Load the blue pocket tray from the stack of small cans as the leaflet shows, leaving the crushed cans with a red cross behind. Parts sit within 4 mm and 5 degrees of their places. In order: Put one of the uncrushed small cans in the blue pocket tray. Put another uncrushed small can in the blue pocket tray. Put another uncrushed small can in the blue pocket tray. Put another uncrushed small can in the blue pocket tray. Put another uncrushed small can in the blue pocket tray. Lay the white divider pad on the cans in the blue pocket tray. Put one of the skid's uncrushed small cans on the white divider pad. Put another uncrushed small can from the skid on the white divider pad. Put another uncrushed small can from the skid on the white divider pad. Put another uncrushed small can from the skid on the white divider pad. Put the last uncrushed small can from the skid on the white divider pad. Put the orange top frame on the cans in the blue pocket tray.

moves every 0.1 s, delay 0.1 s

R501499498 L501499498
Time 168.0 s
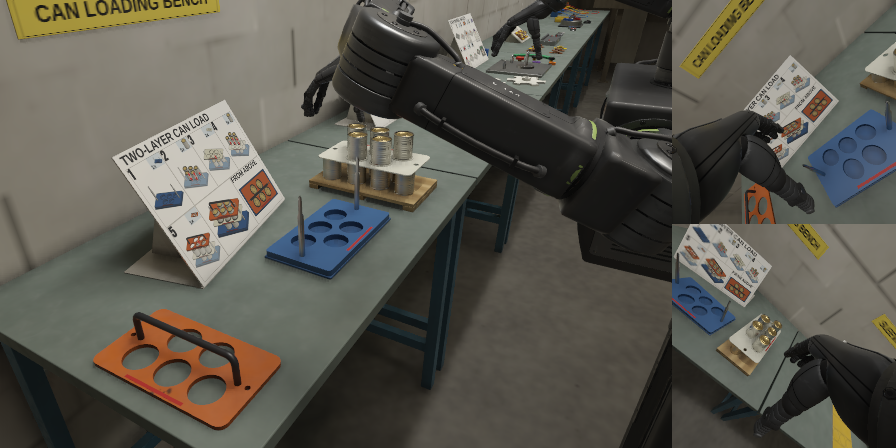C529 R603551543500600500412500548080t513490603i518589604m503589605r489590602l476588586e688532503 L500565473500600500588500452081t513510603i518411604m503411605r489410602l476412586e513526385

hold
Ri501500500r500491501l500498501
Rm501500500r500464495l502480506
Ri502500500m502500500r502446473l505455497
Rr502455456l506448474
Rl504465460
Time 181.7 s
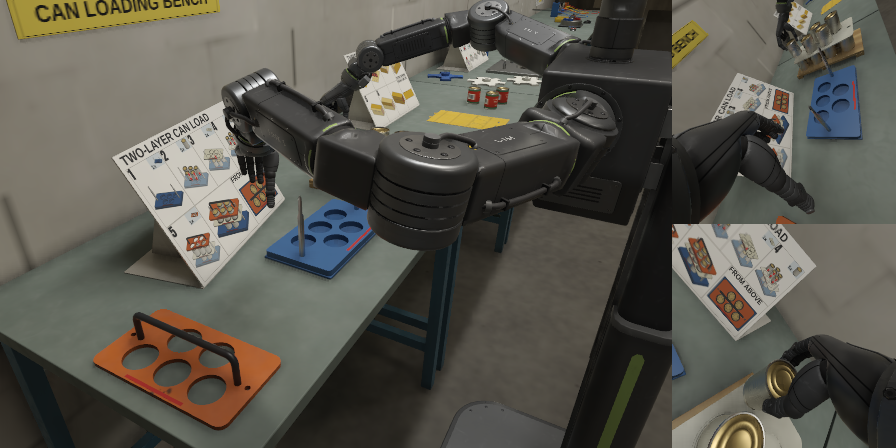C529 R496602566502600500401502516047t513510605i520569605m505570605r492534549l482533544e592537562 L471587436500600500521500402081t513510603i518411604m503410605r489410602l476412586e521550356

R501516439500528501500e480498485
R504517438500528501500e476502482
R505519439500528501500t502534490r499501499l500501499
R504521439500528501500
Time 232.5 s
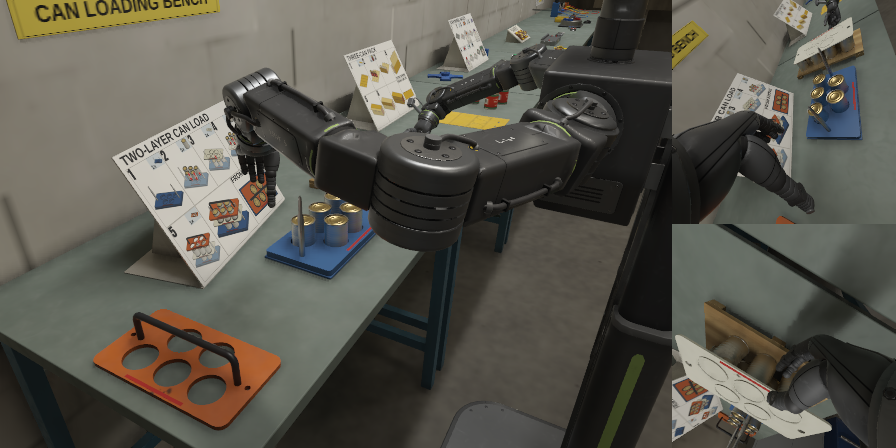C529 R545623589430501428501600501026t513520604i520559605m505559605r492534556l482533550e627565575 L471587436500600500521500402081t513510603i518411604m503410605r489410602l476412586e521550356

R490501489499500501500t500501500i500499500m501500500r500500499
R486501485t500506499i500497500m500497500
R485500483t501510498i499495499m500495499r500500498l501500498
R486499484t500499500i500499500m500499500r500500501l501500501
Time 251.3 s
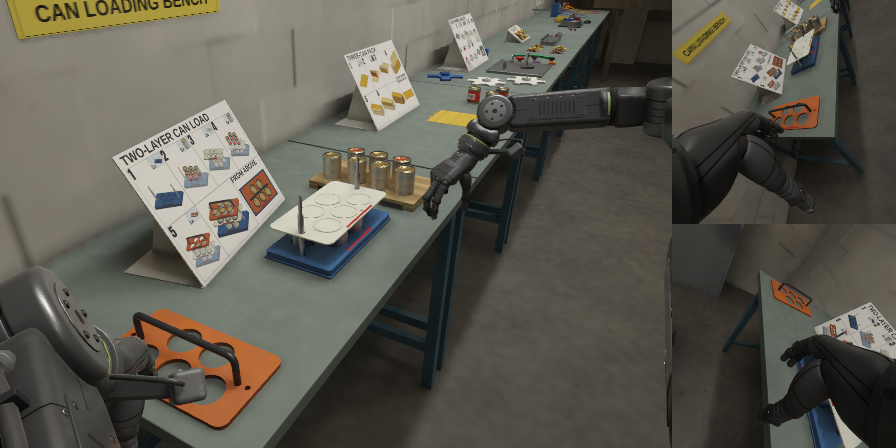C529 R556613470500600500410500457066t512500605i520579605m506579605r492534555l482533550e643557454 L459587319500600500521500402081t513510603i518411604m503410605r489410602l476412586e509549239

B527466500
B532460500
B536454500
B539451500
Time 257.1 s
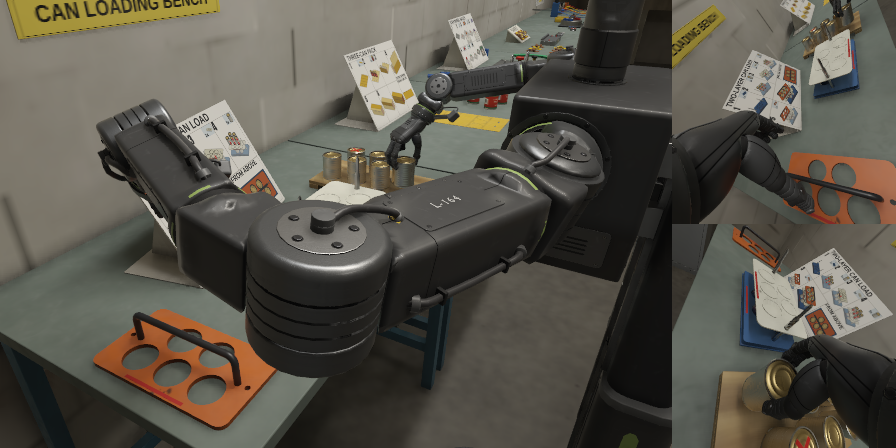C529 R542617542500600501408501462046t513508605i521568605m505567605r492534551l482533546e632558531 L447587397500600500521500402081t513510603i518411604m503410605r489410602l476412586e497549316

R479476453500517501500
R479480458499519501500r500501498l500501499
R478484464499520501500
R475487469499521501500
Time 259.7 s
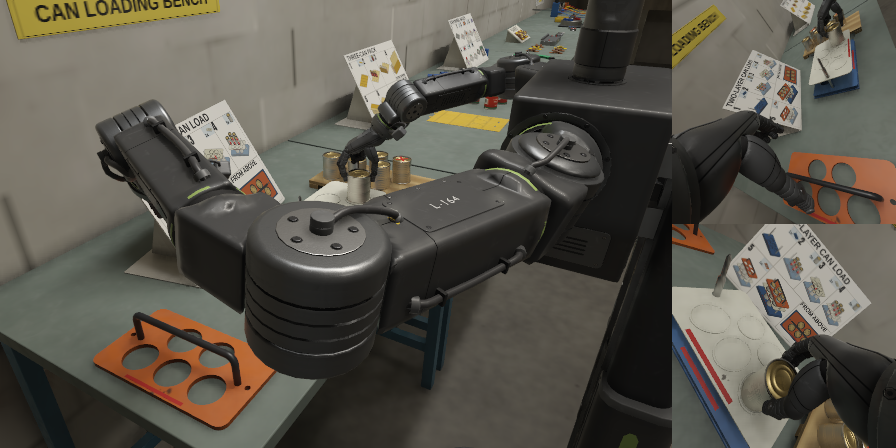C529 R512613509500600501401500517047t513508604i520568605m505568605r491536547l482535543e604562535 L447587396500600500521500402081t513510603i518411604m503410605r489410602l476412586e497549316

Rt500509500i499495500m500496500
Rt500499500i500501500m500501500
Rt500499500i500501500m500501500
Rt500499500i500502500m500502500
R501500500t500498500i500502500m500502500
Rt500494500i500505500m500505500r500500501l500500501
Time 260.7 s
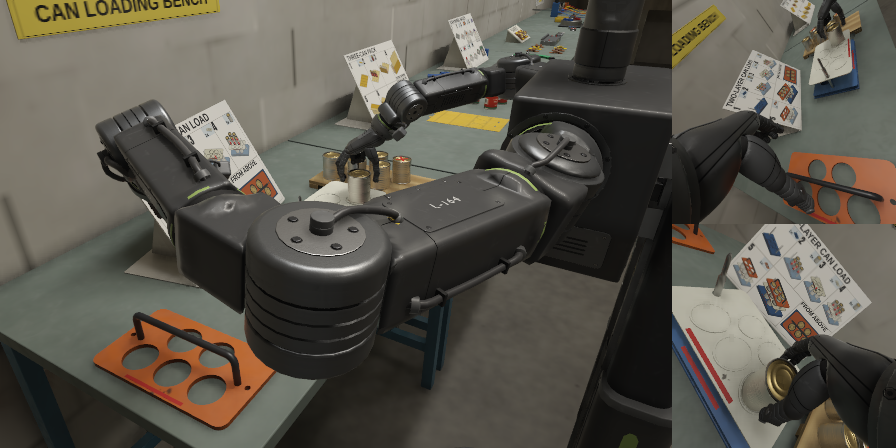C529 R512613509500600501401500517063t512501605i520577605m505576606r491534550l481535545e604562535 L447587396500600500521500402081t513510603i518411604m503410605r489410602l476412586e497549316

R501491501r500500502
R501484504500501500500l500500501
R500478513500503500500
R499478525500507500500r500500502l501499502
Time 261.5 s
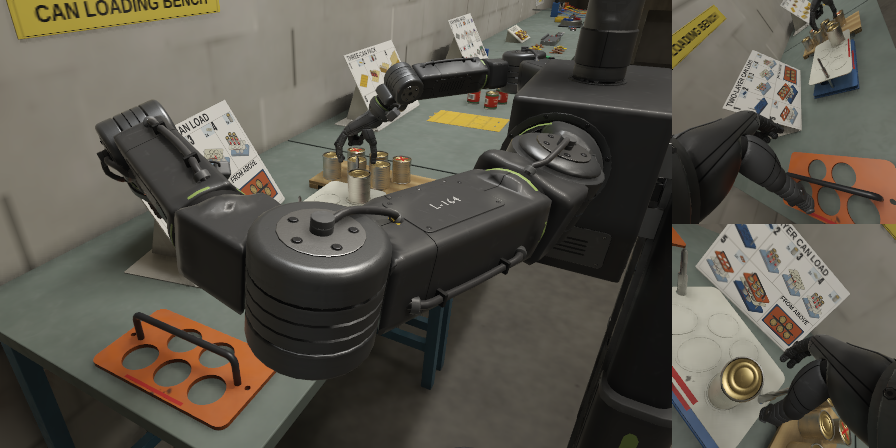C529 R511605521500600501404500528062t512501605i520577605m505577605r491534554l482533550e606559536 L447587396500600500521500402081t513510603i518411604m503410605r489410602l476412586e497549316

R498506542501521501500
R498506534501521500500m500501500
R497505526501521500500
R496503521500521500500t500499500i499501500m500501500
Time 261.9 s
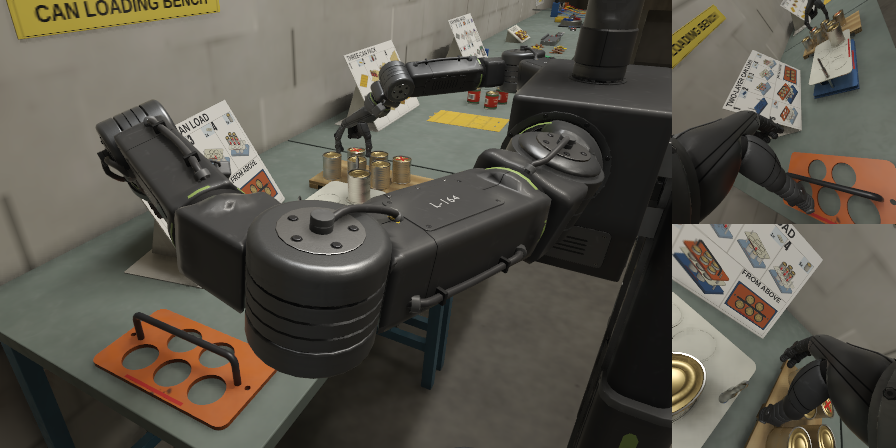C529 R510607536500600500413500550064t512501605i520578605m505577605r491534555l482533550e605559536 L447587396500600500521500402081t513510603i518411604m503410605r489410602l476412586e497549316

R494503523500522500500
R491503529500521500500m500501500
R486504539501520500500
R482505547501519501500
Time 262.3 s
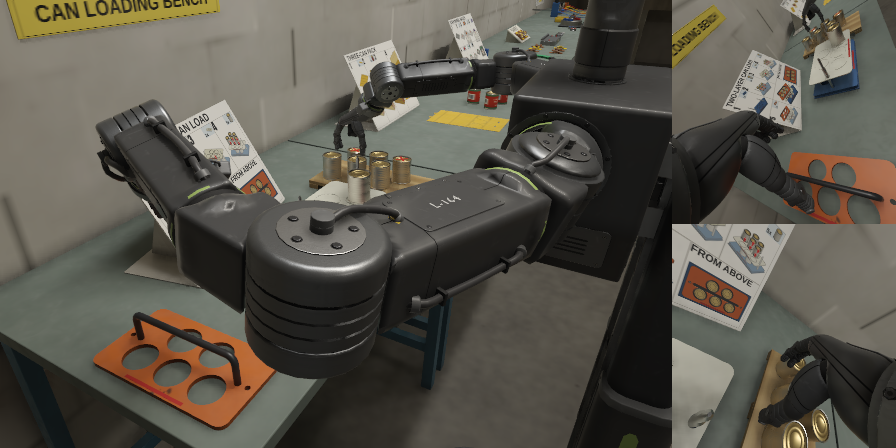C529 R507608545500600499428501570066t512500605i520578605m505578605r491534555l482533550e600560535 L447587396500600500521500402081t513510603i518411604m503410605r489410602l476412586e497549316

R479507553501518501500
R479508554501515501500
R483512548501511500500
R488515540501507500500e468504491
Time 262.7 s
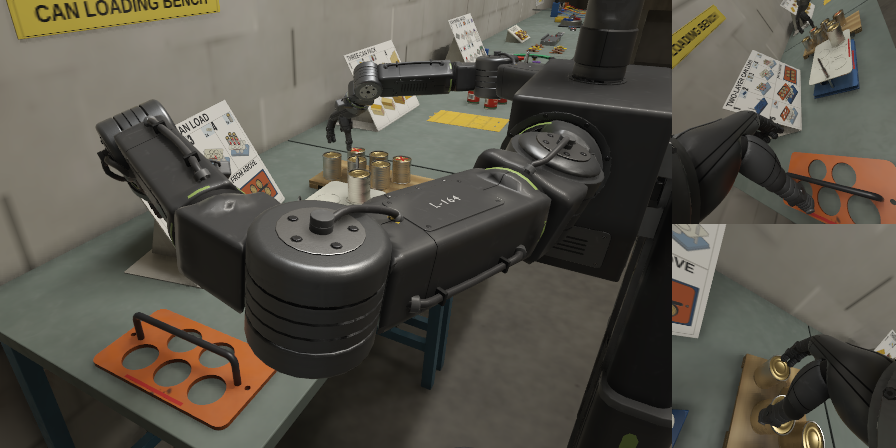C529 R500611562500600499445501583066t512500605i519579605m505579605r491534555l482533550e589562533 L447587396500600500521500402081t513510603i518411604m503410605r489410602l476412586e497549316

R493518528
R495518517
R498513508
hold
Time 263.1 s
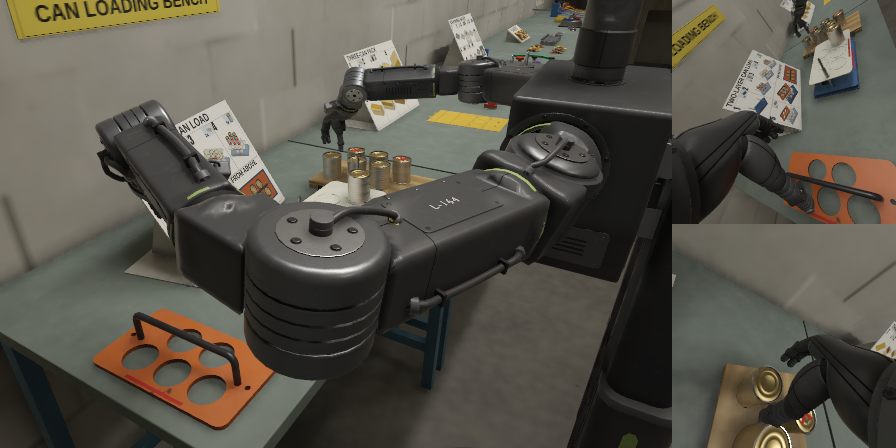C529 R496617573501600499450501587066t512500605i519579605m505579605r491534555l482533550e580564530 L447587396500600500521500402081t513510603i518411604m503410605r489410602l476412586e497549316

hold
hold
hold
R501504500
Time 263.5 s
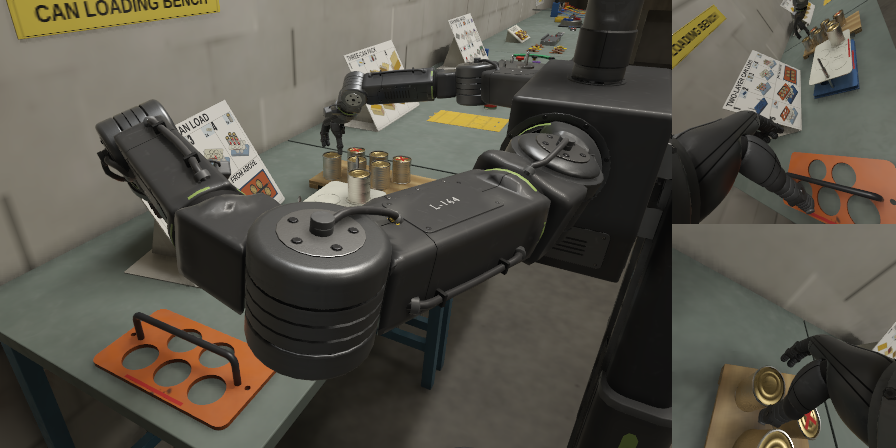C529 R496618574500600500450500587066t512500605i519579605m505579605r491534555l482533550e580564530 L447587396500600500521500402081t513510603i518411604m503410605r489410602l476412586e497549316

R500509500
R500514500
R500517500
R501517500
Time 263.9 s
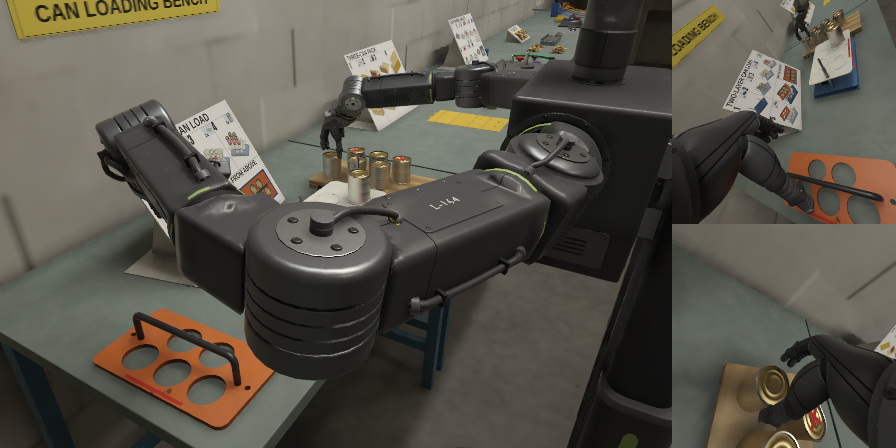C529 R496622574500600500450500587066t512500605i519579605m505579605r491534555l482533550e579566530 L447587396500600500521500402081t513510603i518411604m503410605r489410602l476412586e497549316

R501514500
R501508500501500501500
hold
hold
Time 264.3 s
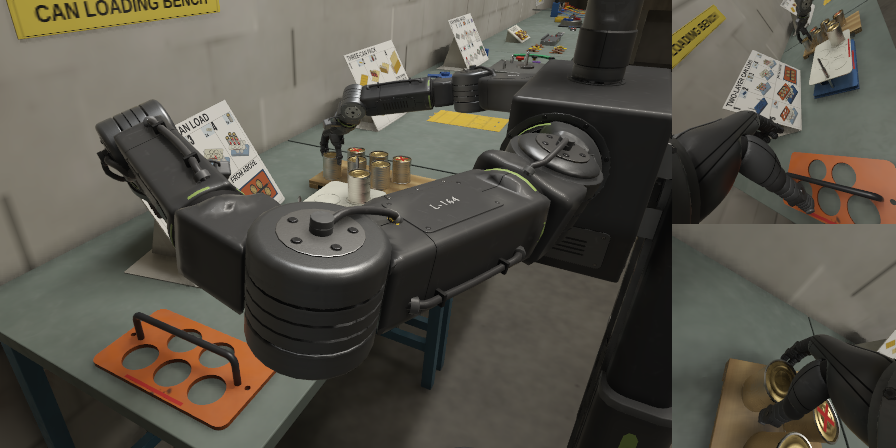C529 R496626574500600500450499587066t512500605i519579605m505579605r491534555l482533550e579568529 L447587396500600500521500402081t513510603i518411604m503410605r489410602l476412586e497549316

Rt500503500i500498500m500497500
Rt500508500i500492500m500492500
Rt500512500i500489500m500488500
Rt500512500i500489500m500488500
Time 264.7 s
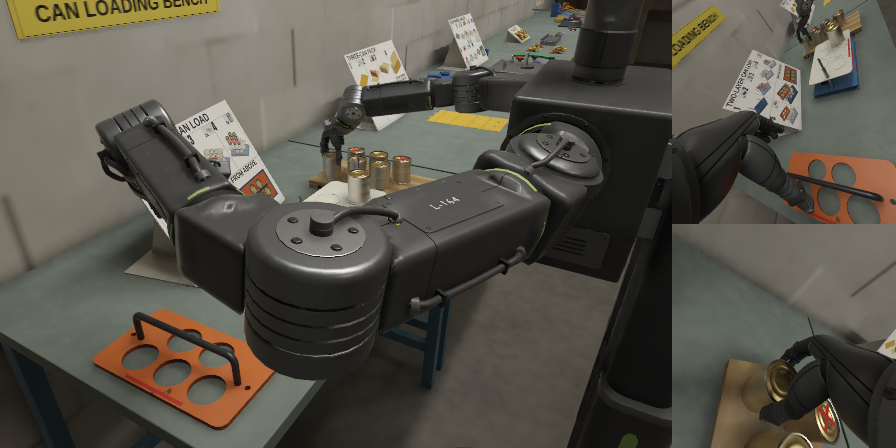C529 R496626574500600501450499587057t512504605i519574605m505574605r491534555l482533550e579568529 L447587396500600500521500402081t513510603i518411604m503410605r489410602l476412586e497549316

Rt500499500i500489500m500488500
Rt501506500i500498500m500498499
Rt502521498i499494499m500494498r500500498l500500498
Rt503536493i499491498m500491496l501500498
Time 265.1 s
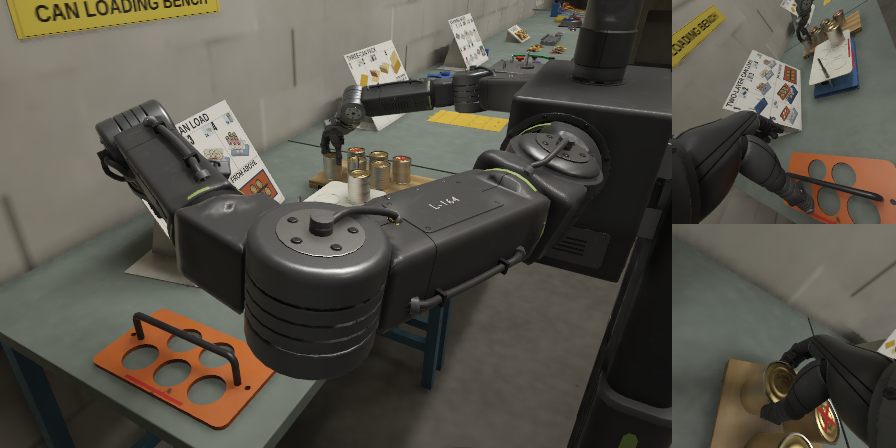C529 R496626574500600501450499587050t512504605i520567606m505567606r491534555l482533550e579568529 L447587396500600500521500402081t513510603i518411604m503410605r489410602l476412586e497549316

R501498499t503536492i499486498m500486496r500500498
R501491498t502534491i499482497m500482495r500500498l501501498
R501483495i498480497r500500498
R500475486500499500500r500500498l500500498
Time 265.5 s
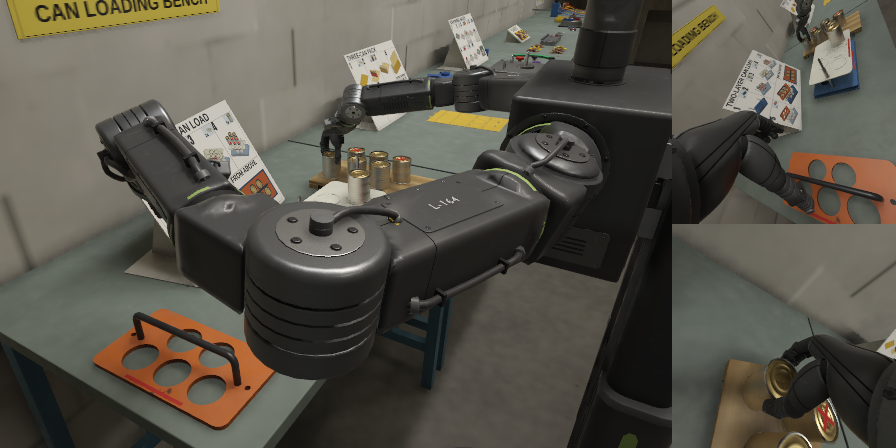C529 R496625574500600501450499587047t513510605i521570605m505569605r491534553l483533547e579568529 L447587396500600500521500402081t513510603i518411604m503410605r489410602l476412586e497549316

R499471475500497500500r500500498l500500498
R497470462500495500500
R497471451500493500500t503534491r500500498l500500498e508486505
R497474444499491500500
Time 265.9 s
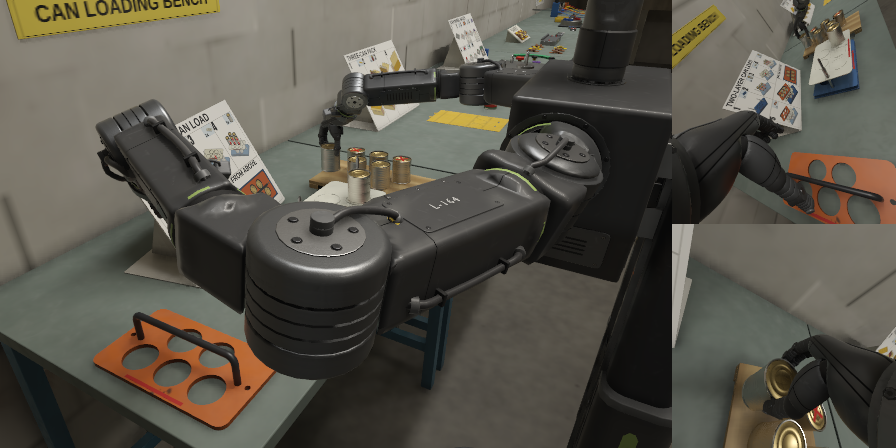C529 R495616565499600501447499585047t512509605i520569605m506569605r492534550l482533545e582565531 L447587396500600500521500402081t513510603i518411604m503410605r489410602l476412586e497549316

R498476440499489500500r500501498l500501498
R499478439499488500500
R500479438499488499500
R501481437499488499500e497487500
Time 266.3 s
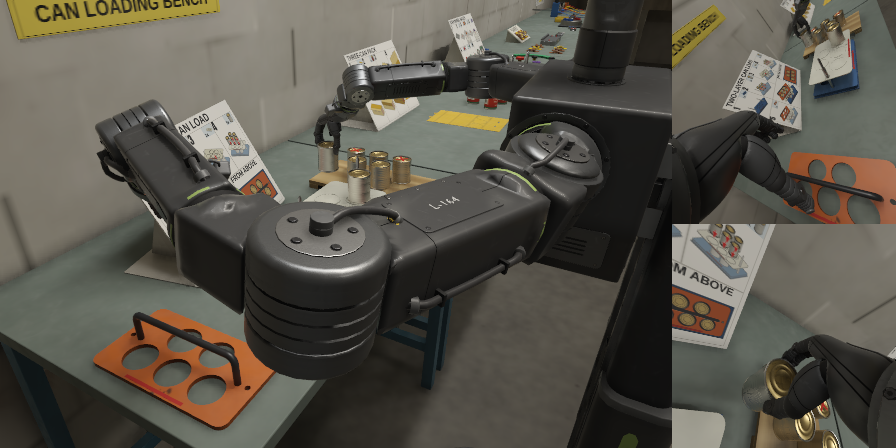C529 R494608545499600501437499577047t512509605i520569605m506569605r492535548l482534543e585561532 L447587396500600500521500402081t513510603i518411604m503410605r489410602l476412586e497549316

R501484436500488500500r500501499l500501500e494478500
R500489436500489500500e489472497 Le499500501
R499494439499490500500e483470494
R500501446499493499500e482474493
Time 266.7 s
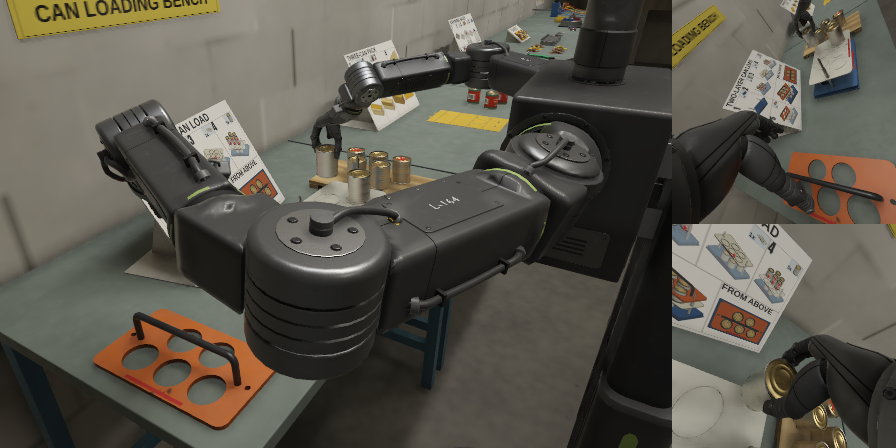C529 R494604524499600501427498568047t512509605i520569605m506569605r492535547l482535543e584555532 L447587396500600500521500402081t513510603i518411604m503410605r489410602l476412586e497549316

R501508456499495499500e482488493
R502514470e487497495
R502516483
R502511492
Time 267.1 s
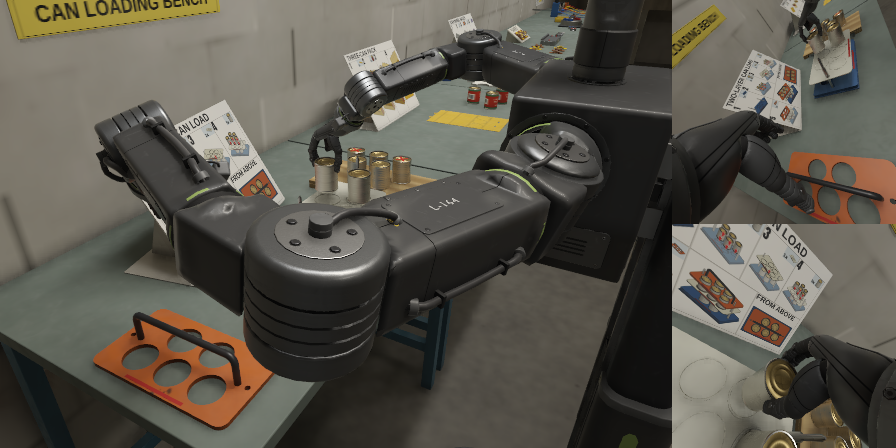C529 R494608509500600501423499564047t512509605i520569605m506569605r492535547l482535543e578550530 L447587396500600500521500402081t513510603i518411604m503410605r489410602l476412586e497550316

hold
R501501499
hold
R501499500
hold
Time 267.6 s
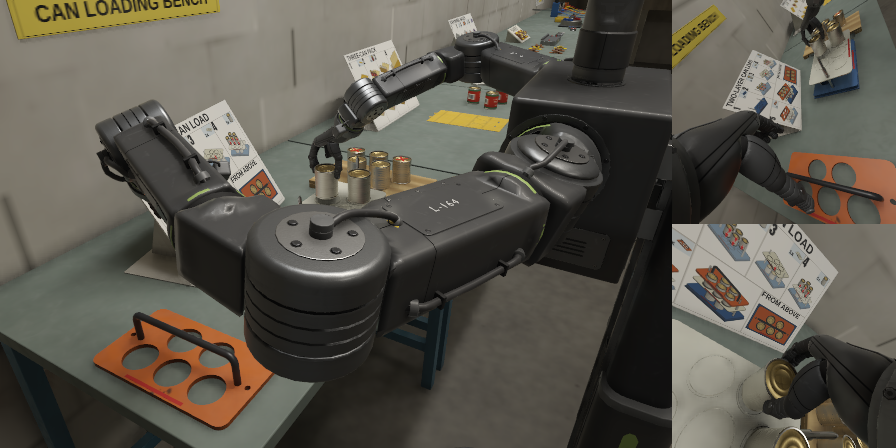C529 R494609508500600500423500564047t512509605i520569605m506569605r492535547l482535543e578550530 L447587396500600500521500402081t513510603i518411604m503410605r489410602l476412586e497550316

R502501500
R503506501
R503510501
R503512501
R502510501
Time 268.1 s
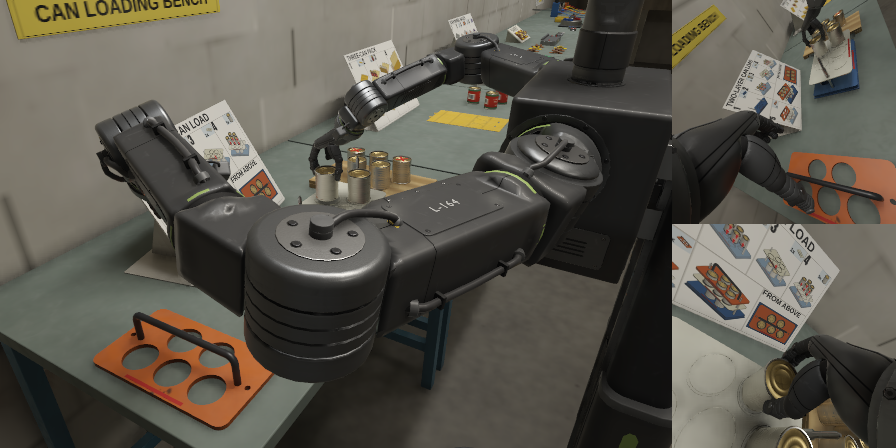C529 R494611509500600500423500564047t512509605i520569605m506569605r492535547l482535543e578551530 L447587396500600500521500402081t513510603i518411604m503410605r489410602l476412586e497550316

hold
hold
Rt504534491m499483496r500501499
hold
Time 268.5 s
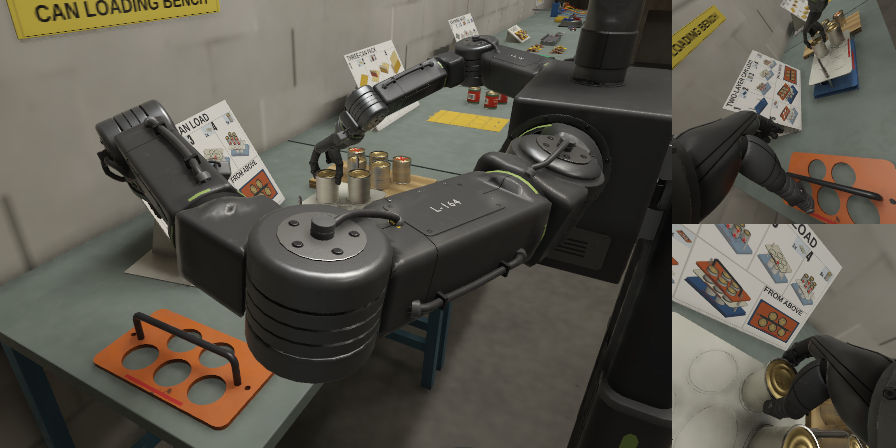C529 R494613509500600500423499564047t512509605i520569605m505568605r492536547l482535543e578552530 L447587396500600500521500402081t513510603i518411604m503410605r489410602l476412586e497550316

hold
R501499501
hold
hold
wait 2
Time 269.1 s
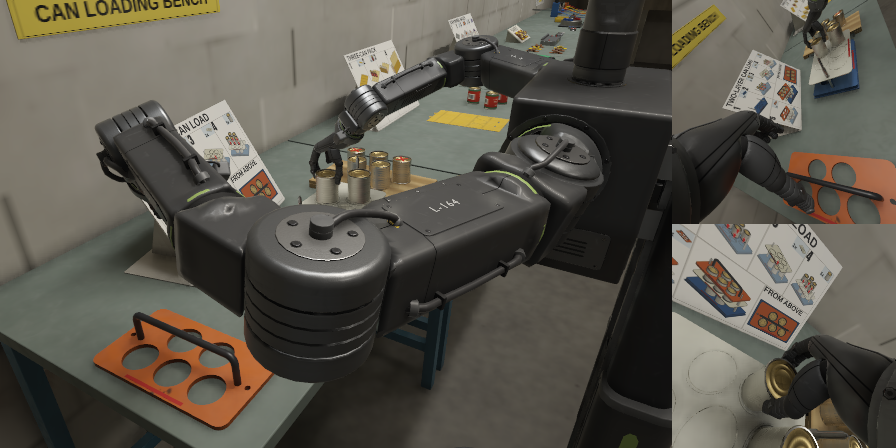C529 R494613509500600500423500564047t513509605i520569605m505568605r492536547l482535543e578552530 L447587396500600500521500402081t513510603i518411604m503410605r489410602l476412586e497550316

hold
R501499500
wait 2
Rt502527495i499486498m500488497
Rt500509499i500495499m500496499
Rt500499500i500501500m500501500
Rt500499500i500501500m500501500
Rt500499500i500502500m500502500
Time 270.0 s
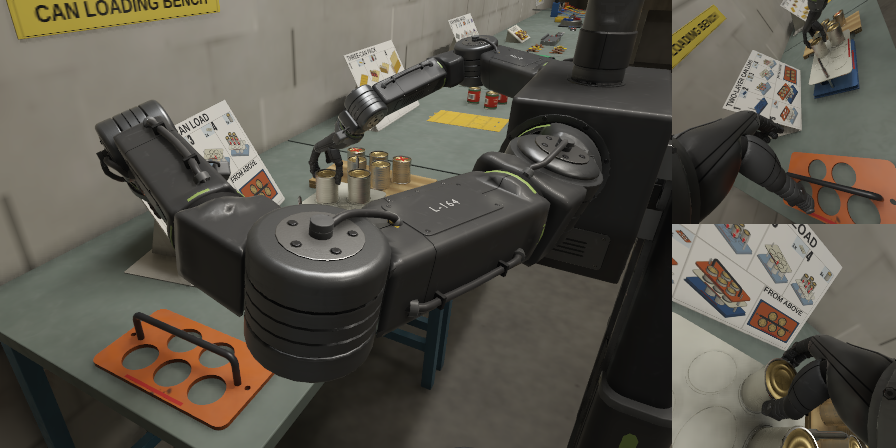C529 R494613509500600500423500564050t513507605i520570605m505569605r492536547l482535543e578552530 L447587396500600500521500402081t513510603i518411604m503410605r489410602l476412586e497550316

Rt500499500i500502500m500502500
R502500500t500494499i500506500m500506500r500499501l500499501
Rt500493499i500507500m500507500l500500502
Rt500496500i500504500m500505500r500498505l500499503
Rr500499503l501498503
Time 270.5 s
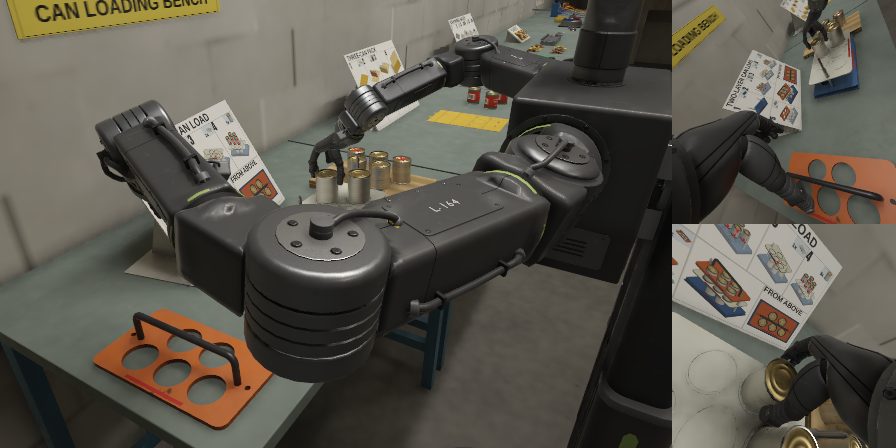C529 R494613509500600500423500564064t513500604i520578605m505577605r492535548l481535545e578552530 L447587396500600500521500402081t513510603i518411604m503410605r489410602l476412586e497550316

R501498500t500501501i500499500m501500500r500499503l501498504
R502492501t500502500r500499505
R503485504l500500502
R505479514500497500500l500500502
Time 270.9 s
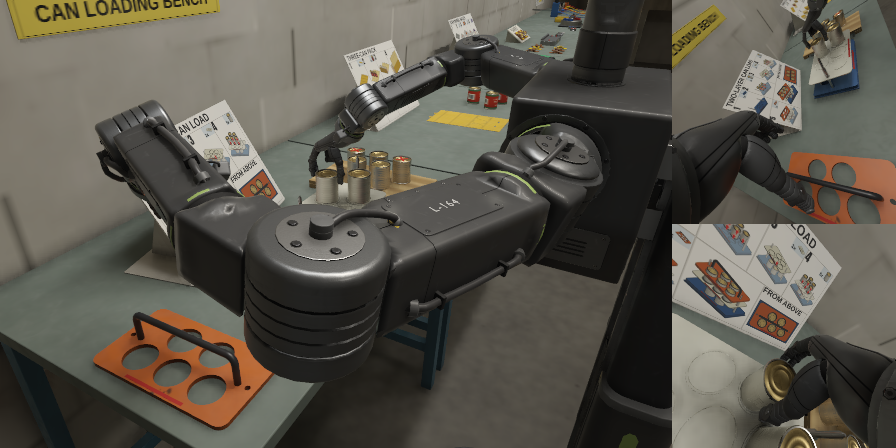C529 R494612509500600500423500564062t513502605i520577605m505577605r492534553l482533548e578552530 L447587396500600500521500402081t513510603i518411604m503410605r489410602l476412586e497550316

R506477528500494500500
R506484545500489500500t500499500
R506493558500485500500i500501500m500501500
R507502562500482500500e528502507
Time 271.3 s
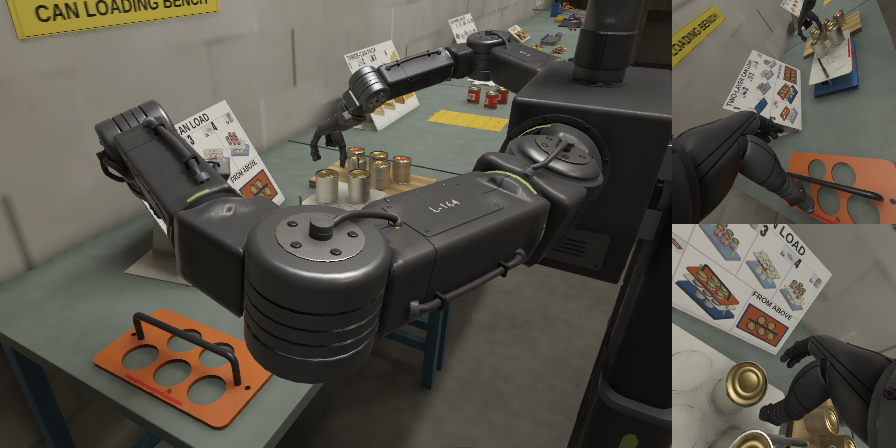C529 R495605519500600500418500557062t513502604i520577605m506577605r492533555l482533550e584550532 L447587396500600500521500402081t513510603i518411604m503410605r489410602l476412586e497550316

R508505558500480500500t500499500
R510506547500478501500i500501500m500501500
R512506538500478501500t500498500i500501500m500501500
R516507536500478501500
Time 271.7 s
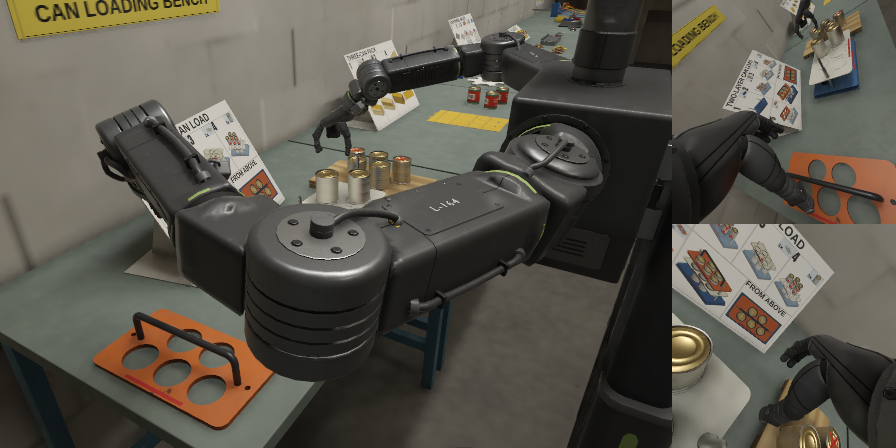C529 R498607538501600500407501536064t513501604i520578605m506578605r492533555l482533550e593551534 L447587396500600500521500402081t513510603i518411604m503410605r489410602l476412586e497550316

R521507538501478501500i500501500m500501500
R527509544501479501500
R532512547501482501500
R532516545500486500500
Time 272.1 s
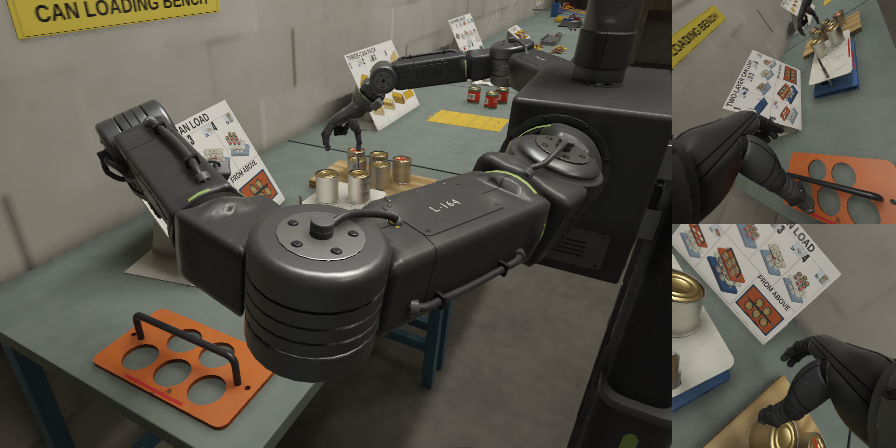C529 R504610552500600500401500511066t513500604i520579605m506579605r492533555l482533550e599554535 L447587396500600500521500402081t513510603i518411604m503410605r489410602l476412586e497550316

R529520539500490500500
R520521528
R512521517
R506514508
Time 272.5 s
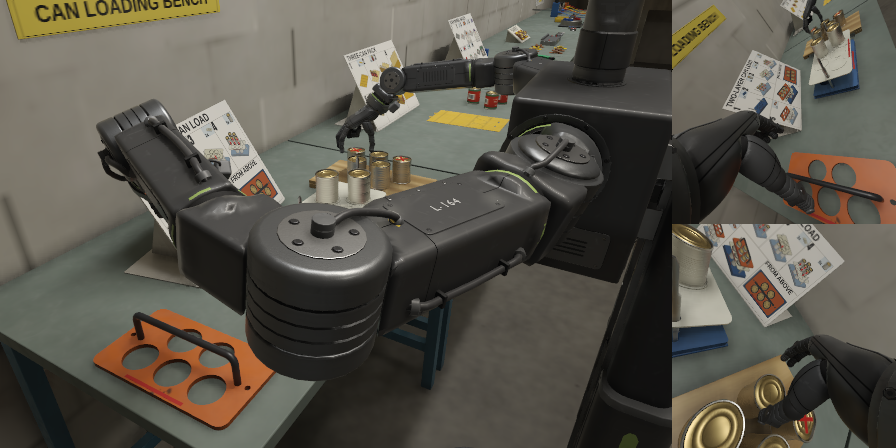C529 R513617565500600499400500500066t513500604i520579605m506579605r492533555l482533550e603559535 L447587397500600500521500402081t513510603i518411604m503410605r489410602l476412586e497550316

hold
hold
hold
R500506500e494501500
R499513501501500500500e491502500
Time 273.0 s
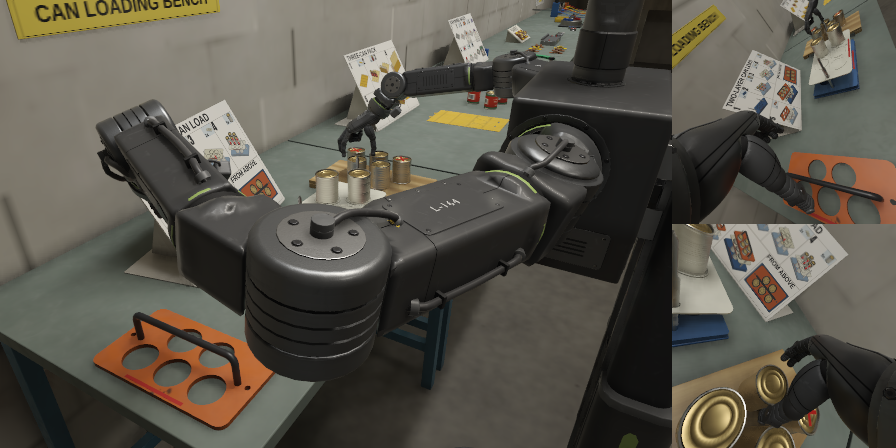C529 R514620566500600500400500500066t513500604i520579605m506579605r492533555l482533550e602561535 L447587396500600500521500402081t513510603i518411604m503410605r489410602l476412586e497550316

R499518501
R500518501
R501513500
hold
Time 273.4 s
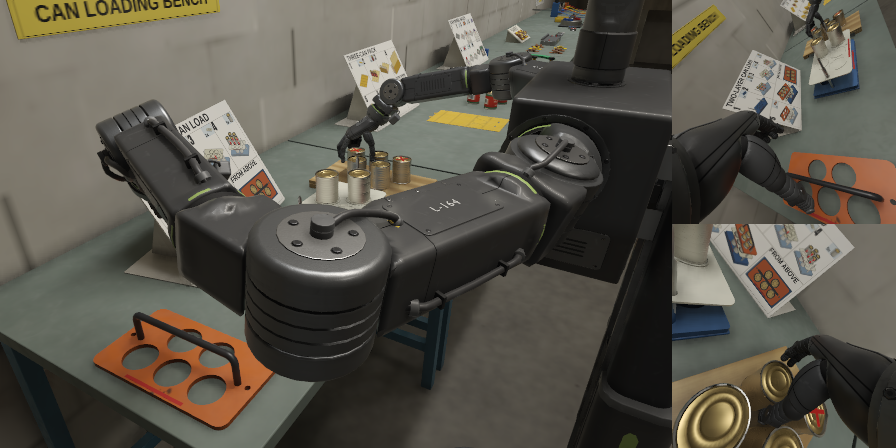C529 R513625566500600500400500500066t513500604i520579605m506579605r492533555l482533550e600562535 L447587396500600500521500402081t513510603i518411604m503410605r489410602l476412586e497550316

R501501499
Rt500504500i500497500m500497500
Rt500509500i500492500m500492500
Rt500513500i500488500m500488500
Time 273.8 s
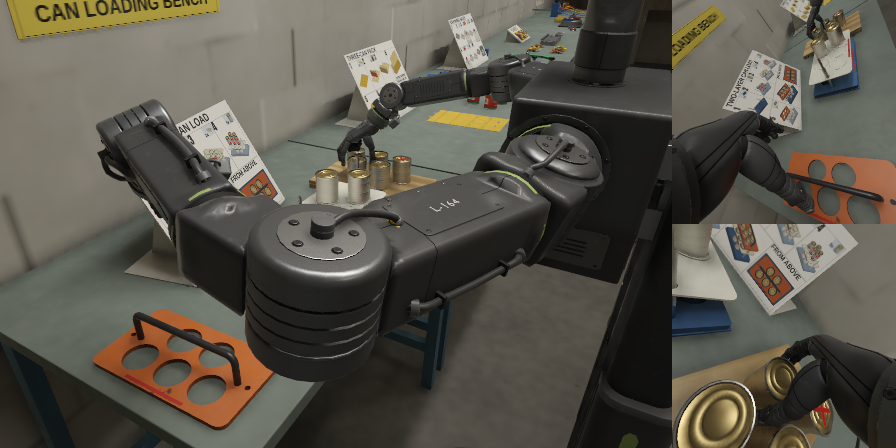C529 R513627567500600500400500500063t513501604i520577605m506577605r492533555l482533550e600563535 L447587396500600500521500402081t513510603i518411604m503410605r489410602l476412586e497550316

Rt500512500i500488500m500488500
Rt500507500i500501500m500488500
Rt500507500i500498500m500498499
Rt501521497i499492499m499493498r500500498l500500498
Rt502533493i499484498m499487496l501500498
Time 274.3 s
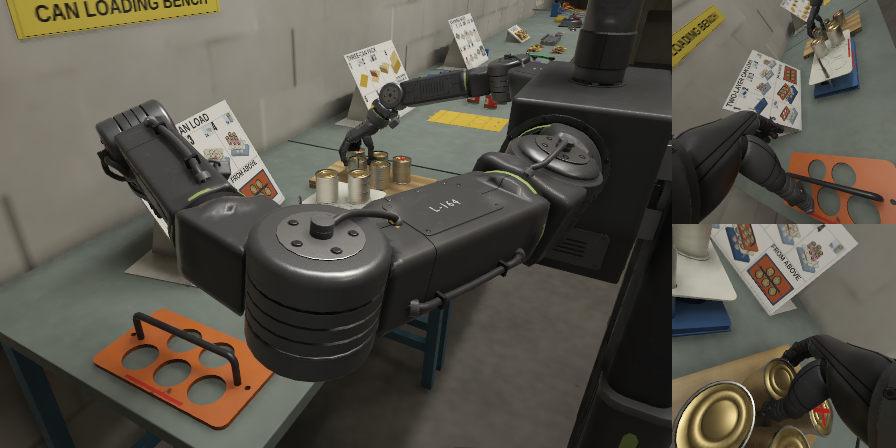C529 R513626567500600501400500500050t513507605i520571605m506569606r492533555l482533550e600563535 L447587396500600500521500402081t513510603i518411604m503410605r489410602l476412586e497550316

R501498499t503534492i498484498m499485496r500500497
R499491498t503535491i498481497m500482495l501501498
R498482495r500500498
R495472488r500500498l500500498
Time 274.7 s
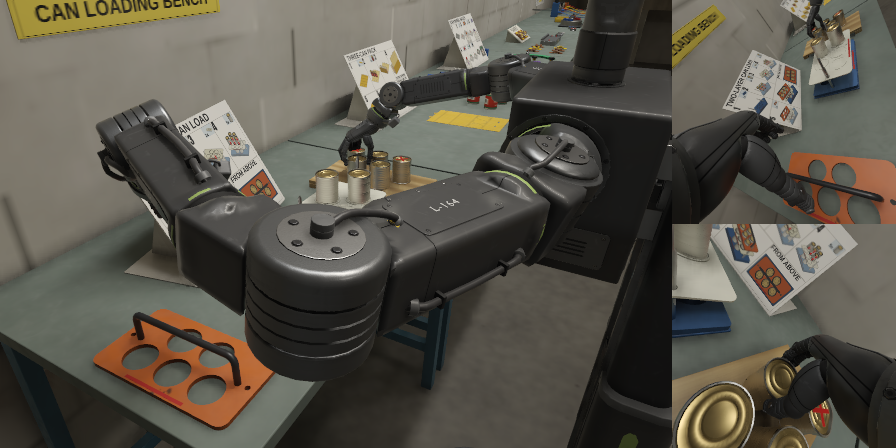C529 R513625566500600500400500500047t512510605i520570605m505569605r492533553l483533547e600563535 L447587397500600500521500402081t513510603i518411604m503410605r489410602l476412586e497550316

R493464480r500500498l500500498
R489459471500501500500
R485456464500502500500r500500498l500500498
R482456457
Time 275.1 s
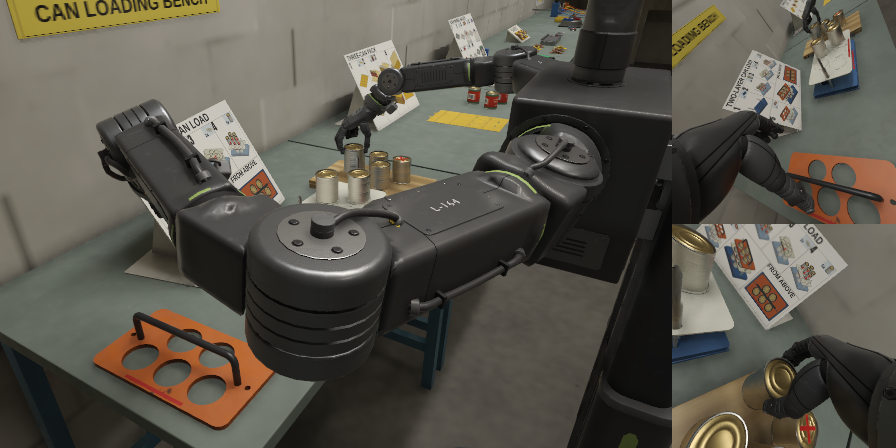C529 R509612558500600501400500501047t512510605i520570605m505569605r492533550l482533545e602557536 L447587396500600500521500402081t513510603i518411604m503410605r489410602l476412586e497550316

R480457452500503500500e493478499
R480459450500503500500r500501498l500501499
R482460448499503500500
R485462447499504500500
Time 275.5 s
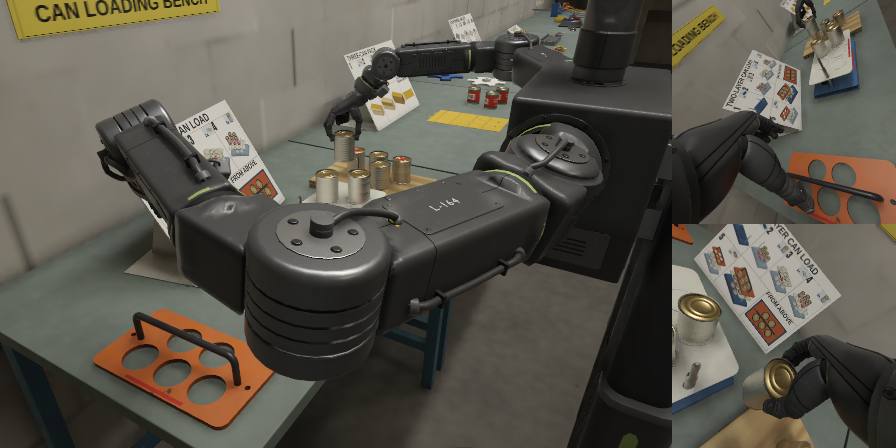C529 R503599544500600501400500504047t512510605i520570605m505569605r492534548l482534544e601551535 L447587396500600500521500402081t513510603i518411604m503410605r489410602l476412586e497550316

R489464446499505500500
R493468445500506500500r499501499l500501499
R498472442500506501500e488482496
R502480439500505501500e489484496
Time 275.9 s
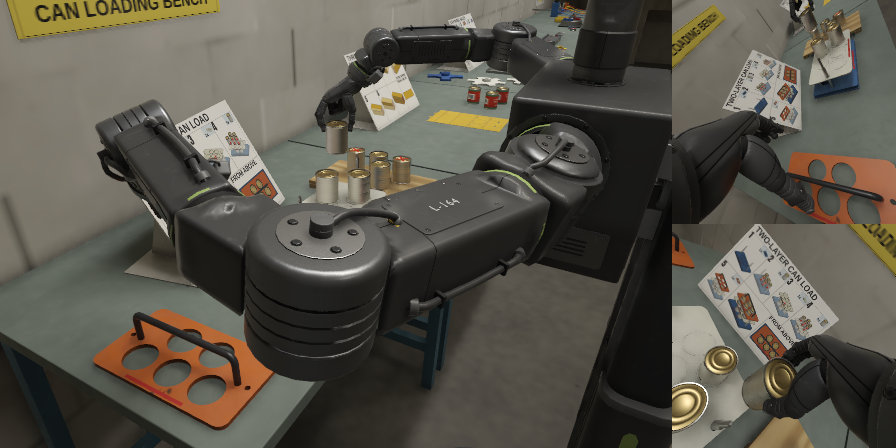C529 R499588525500600501401500510047t512510605i520570605m505569605r492535547l482535543e597546534 L447587396500600500521500402081t513510603i518411604m503410605r489410602l476412586e497550316

R506489437499505500500e485486495
R508505439499504500500e484493496
R509520444499503500500e482498496
R509536457
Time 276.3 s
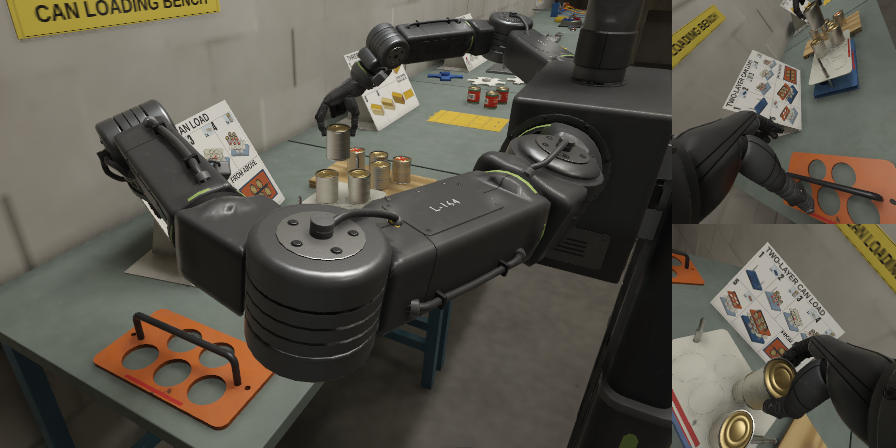C529 R501586504500600501401499516047t512510605i520570605m505569605r491535547l482535542e593541533 L447587396500600500521500402081t513510603i518411604m503410605r489410602l476412586e497550316

R507546470
R505547482
R504543491
R503534496
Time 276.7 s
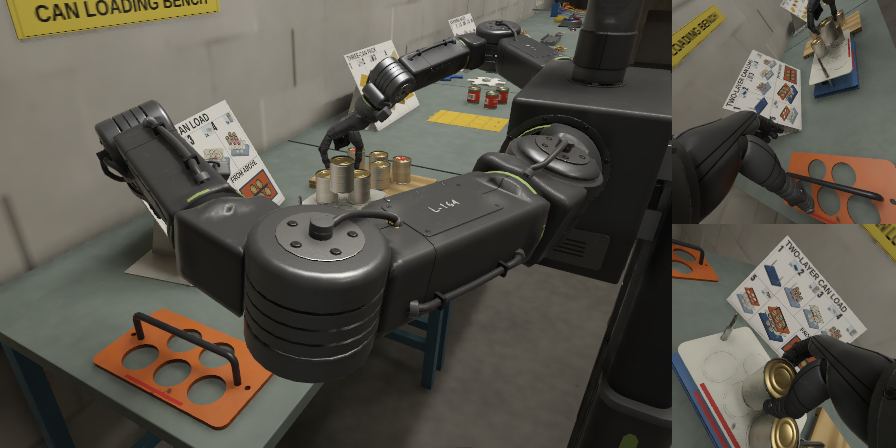C529 R503601494500600501401500517047t512510605i520570605m505569605r491535547l482535542e588545533 L447587396500600500521500402081t513510603i518411604m503410605r489410602l476412586e497550316

R503526498500500500500
R502515499
hold
hold
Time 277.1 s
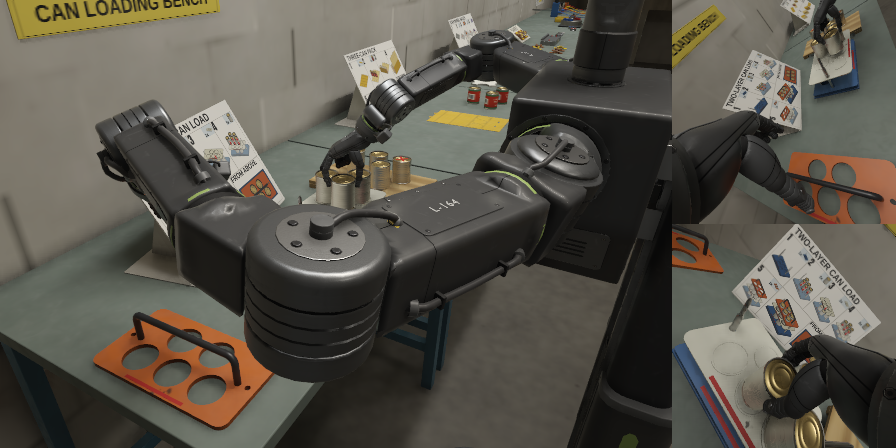C529 R503609493500600501401500517047t512510605i520570605m505569605r491535547l482535542e587550533 L447587396500600500521500402081t513510603i518411604m503410605r489410602l476412586e497550316

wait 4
R502499500
hold
hold
R502503502498500500500
R503507503497500500500
R503509503
